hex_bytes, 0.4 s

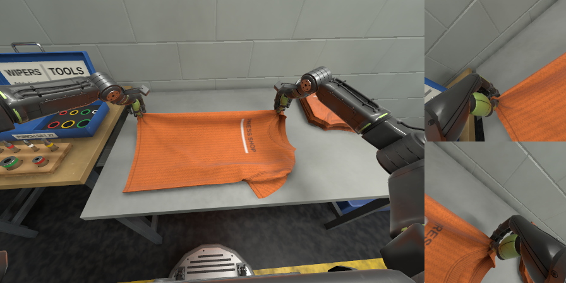R 297 419 569, -1 100 4, -7 -4 100, 0, tips 16 42 122, 20 58 126, 5 55 125, -13 49 122, -27 51 109. L -304 417 527, 0 100 4, 7 4 -100, 0, tips 12 -47 121, 22 -55 126, 2 -56 126, -12 -49 122, -28 -51 109. Base. Head -3 48. Camera 1323, 0 74 67, 100 0 0

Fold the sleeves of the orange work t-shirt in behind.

7F995995A82F80B807FFF7FB8118078008008008008008008008008008008008007FB6AF9587C7801806FFF800800800800800800800800800800800800800800800800800800800800
